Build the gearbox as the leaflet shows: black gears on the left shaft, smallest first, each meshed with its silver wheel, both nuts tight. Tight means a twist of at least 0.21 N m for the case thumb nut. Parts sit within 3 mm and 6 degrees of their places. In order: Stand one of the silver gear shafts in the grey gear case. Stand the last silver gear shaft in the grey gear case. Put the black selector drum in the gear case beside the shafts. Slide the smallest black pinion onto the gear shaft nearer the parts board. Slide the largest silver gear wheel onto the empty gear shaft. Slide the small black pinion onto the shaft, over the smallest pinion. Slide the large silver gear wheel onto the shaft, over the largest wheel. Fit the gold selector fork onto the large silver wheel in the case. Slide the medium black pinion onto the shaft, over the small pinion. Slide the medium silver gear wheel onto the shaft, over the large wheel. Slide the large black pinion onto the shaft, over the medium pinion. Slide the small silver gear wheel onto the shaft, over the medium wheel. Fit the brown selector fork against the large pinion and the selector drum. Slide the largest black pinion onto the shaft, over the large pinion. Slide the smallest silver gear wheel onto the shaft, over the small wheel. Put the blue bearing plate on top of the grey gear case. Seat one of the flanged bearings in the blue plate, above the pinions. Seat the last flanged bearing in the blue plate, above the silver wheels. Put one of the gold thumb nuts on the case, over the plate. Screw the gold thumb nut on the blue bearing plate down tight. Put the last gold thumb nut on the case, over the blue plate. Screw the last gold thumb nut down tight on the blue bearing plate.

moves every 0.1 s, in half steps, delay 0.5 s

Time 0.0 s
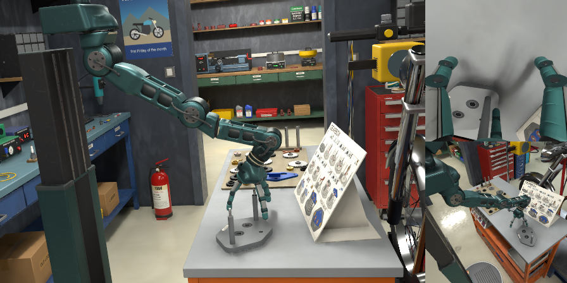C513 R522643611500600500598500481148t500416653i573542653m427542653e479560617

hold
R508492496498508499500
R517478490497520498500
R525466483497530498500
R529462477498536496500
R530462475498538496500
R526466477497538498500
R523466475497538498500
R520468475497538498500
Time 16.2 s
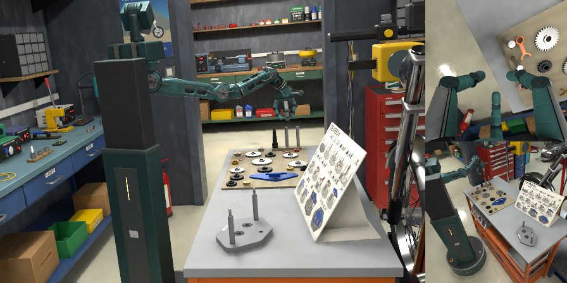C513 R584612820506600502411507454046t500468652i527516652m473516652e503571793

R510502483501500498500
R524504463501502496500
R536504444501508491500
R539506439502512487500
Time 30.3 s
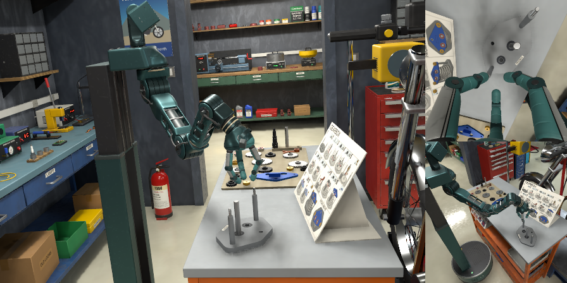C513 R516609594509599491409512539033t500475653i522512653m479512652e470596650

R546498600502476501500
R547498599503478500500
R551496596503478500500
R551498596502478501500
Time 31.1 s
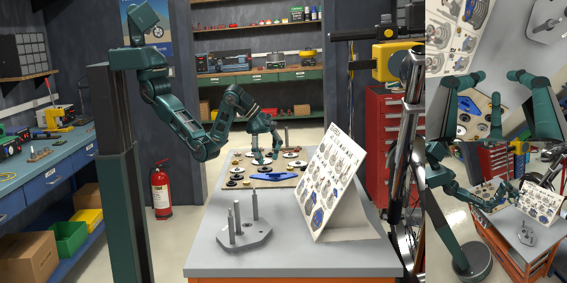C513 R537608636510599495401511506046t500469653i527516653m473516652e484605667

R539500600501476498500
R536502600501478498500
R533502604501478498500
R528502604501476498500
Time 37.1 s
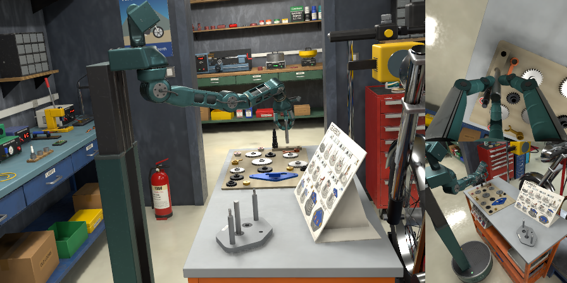C513 R581621804515598509471513405009t500489651i512507651m488507651e509575753

R468498395502526504500
R466500394501526506500
R468498395499526504500
R468496395499526504500
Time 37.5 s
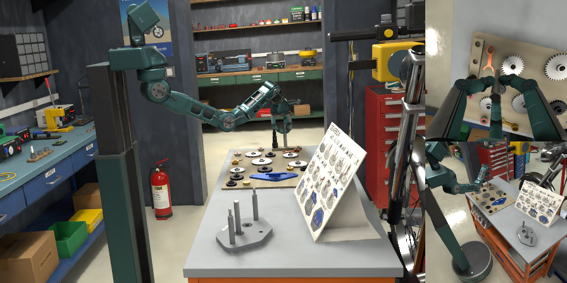C513 R576621784515598509455515412009t500489651i512507651m488507651e505595743

R467494392499528504500
R467494389499528504500
R467496389501526506500
R467498389501526506500
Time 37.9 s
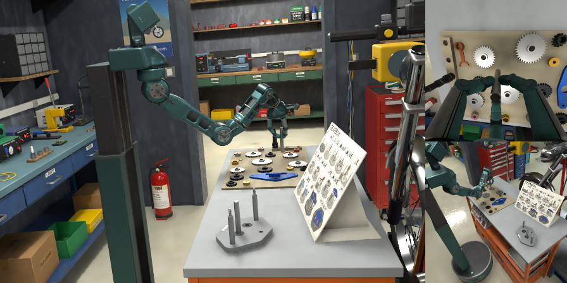C513 R568621761514599508438515423009t500489651i512507651m488507651e499607732

R468498388499526504500
R465498388498528503500
R467498389498528503500
R467500392498528503500
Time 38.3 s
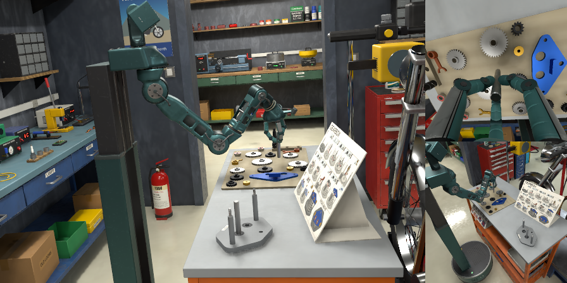C513 R561620738513599506424514437009t500489651i512507651m488507651e495613721

R469500393499528502500
R470496394499528502500t500520488i473486481m526486482
R472494396499526504500i473486481m526486482
R470492394498526503500i473486481m527486482
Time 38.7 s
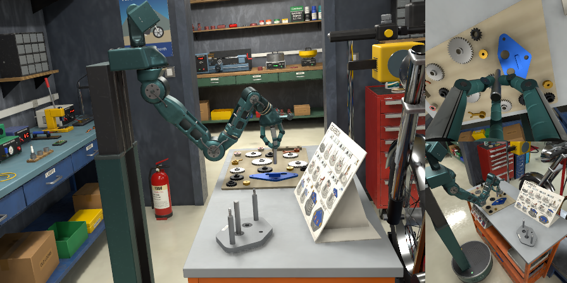C513 R554620714512599503412512453009t500489651i512507651m488507651e491616710

R466494394498528503500i473486481m527486482
R463494394497528500500i473486481m527486481
R463494394497526500500i473486481m527486481
R460492395497524500500i473486481m527486481
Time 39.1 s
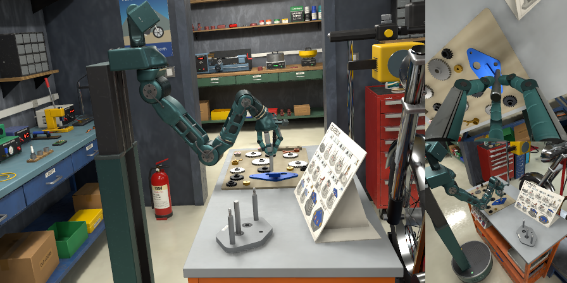C513 R547619691511599501404511473009t500489651i512507651m488507651e487618699

R455490398499524502500i473486481m527486481
R450490402497524500500i473486481m527486481
R445486403497522500500i473486481m527486481
R443486404497522500500i473486481m527487481
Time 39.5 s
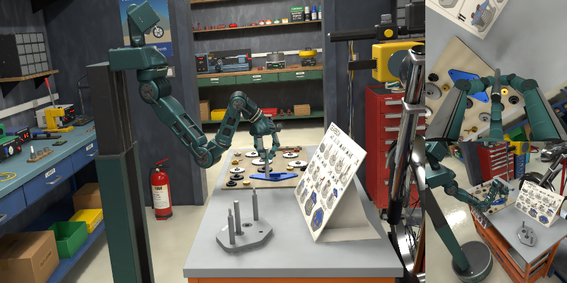C513 R540618667510600498401509493009t500489651i512507651m488507651e484617688

R446484404497522500500i473486481m527487481
R446482404497522500500i473486481m527487481
R446478404497522500500i473486481m527487481
R451474405497522500500i473486481m527487481
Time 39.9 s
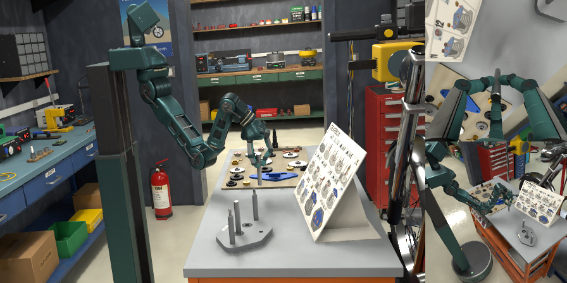C513 R530617645509600495401509510009t500489651i512507651m488507651e480615677

R458474405497524500500i473486481m527487481
R475478408498528499500i473486481m527487481
R492484413497528498500i473486481m527487481
R507500429496524499500i473486481m527487481
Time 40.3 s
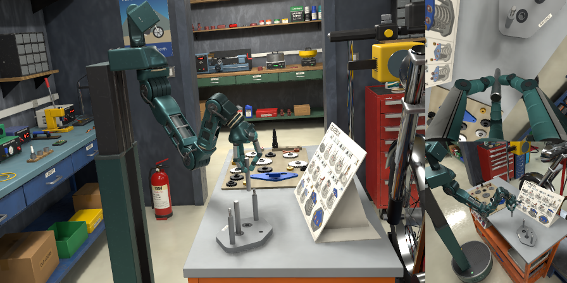C513 R518613624507599493404509526009t500489651i512507651m488507651e474611667

R518520449497520500500i473486481m527487481
R521542468498514499500i473486481m527487481
R518560479497510498500i473486481m527487481
R511558491i473486481m527487481
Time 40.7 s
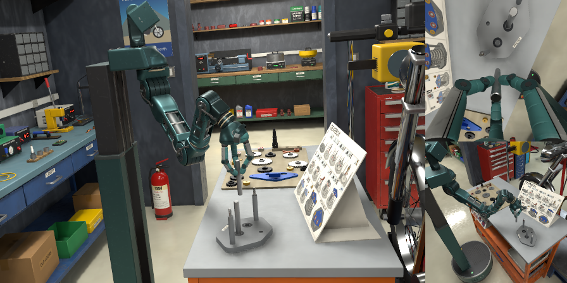C513 R510609604506599491411510544009t500489651i512507651m488507651e470604656

R506544499i473486481m527487481
R503524502i473486481m527487481
R502508501500500500500i473486481m527487481
Ri473486481m527487481
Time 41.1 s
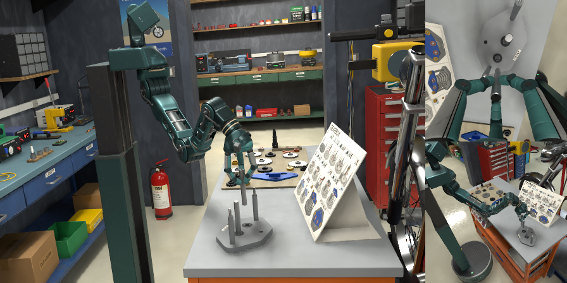C513 R513615593505599490417510555009t500489651i512507651m488507651e471600653

Ri473486481m527487481
Ri473486481m527487481
R500498490i473486481m527487480
R498500476500500503500i473486481m527487480
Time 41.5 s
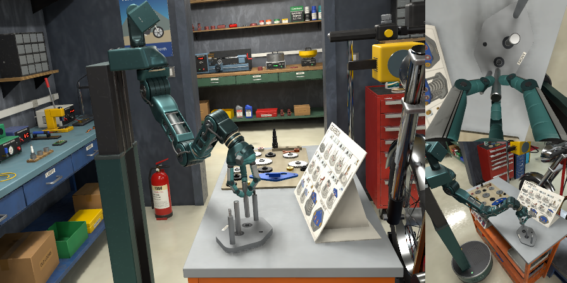C513 R514623592506599489418511556009t500489651i512507651m488507651e470604657

R497506473i473486481m527487480
R496514482500500503500i473486481m527487481
R499518492i473486481m527487481
R500514497i473486481m527487481
R502510501i473486481m527487481
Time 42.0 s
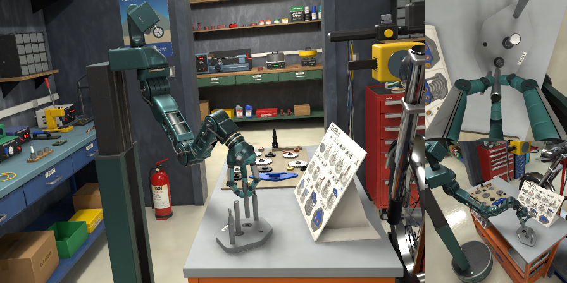C513 R514623591505599489418511557009t500489651i512507651m488507651e470604656

R502504501i473486481m527487481
R500502503i473486481m527487481
R498502503i473486481m528488481
R497500500i473486481m528488481
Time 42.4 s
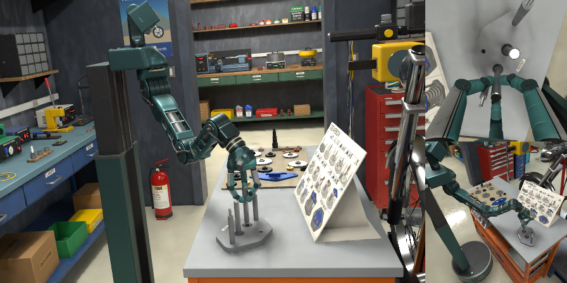C513 R514626587503599489418509557009t500489651i512507651m488507651e470602654

R497500498i473486481m528488480
R500500497i473486481m528488480
R503500500i473486481m528488481
R504504501i473486481m528488481
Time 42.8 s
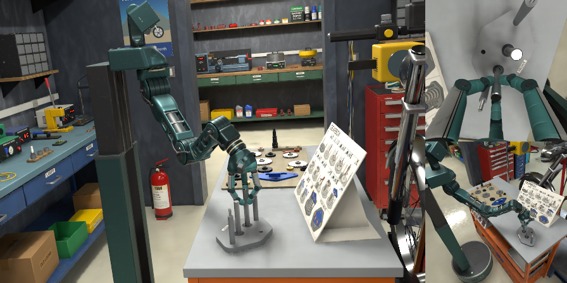C513 R514627587503599489418509557009t500489651i512507651m488507651e470602655

R502510501i473486481m528488480
R499512502i473487481m528488480
R499512502i473487481m528488480
R499508502i473487481m528488480
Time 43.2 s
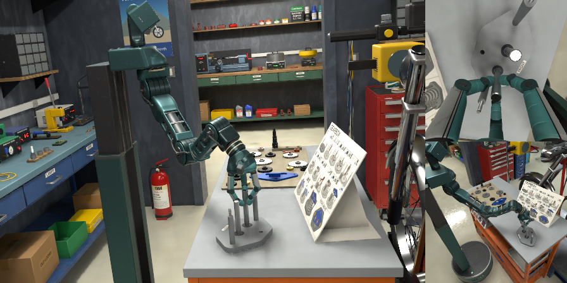C513 R513628587503599489418509557009t500489651i512507651m488507651e469603655

Ri473487481m528488480
Ri473487481m528488480
Ri473487481m528488480
R500500500t500517490i476488484m524489484
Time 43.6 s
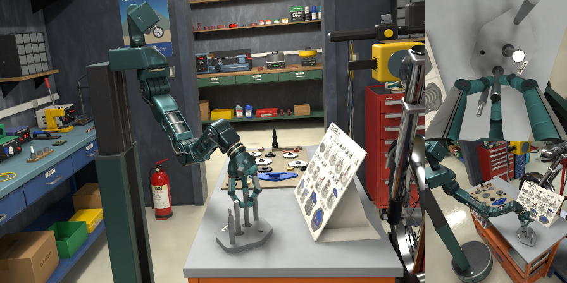C513 R514630587503599489418509557009t500488651i512507651m488507651e469603655

R500498500t500507497i489495495m511495495
Rt500499500i500500501m500500501
R500498500i501500500m499500500
R500498500t500499499i501501499m499501499
R500480500t500499499i501501499m499501499
R499456502t500495499i503502499m497502499
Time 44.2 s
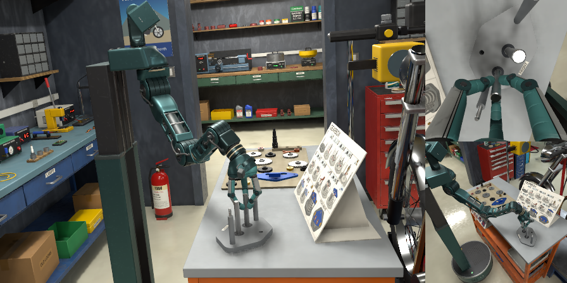C513 R514631587503599489418509557009t500488651i512507651m488507651e469604656

R498442506t500490501i508505500m492505500
R499442512i507504501m493504501
R504448525499494502500t500494501
R511458543500486503500
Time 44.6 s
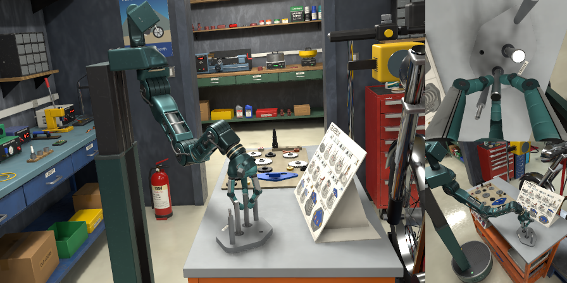C513 R514630587503599489418509557014t500486651i514508652m486508652e469604655

R522470568500478503500
R531480590500474503500
R537490601502472504500
R539496603502470504500
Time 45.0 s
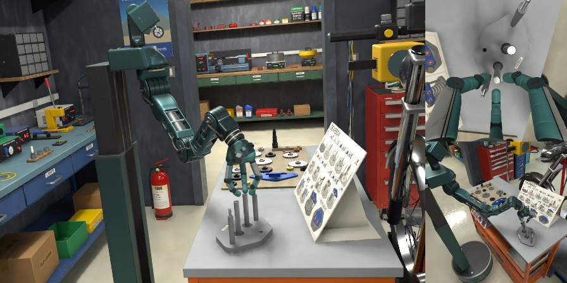C513 R513618588504599489418509556031t500477652i521512652m479512652e470600653

R543502601502472504500
R548504597502474504500t500498500i502501500m498501500
R552504595502474504500t500494500i506503500m495503500
R553504593502476504500m495503500
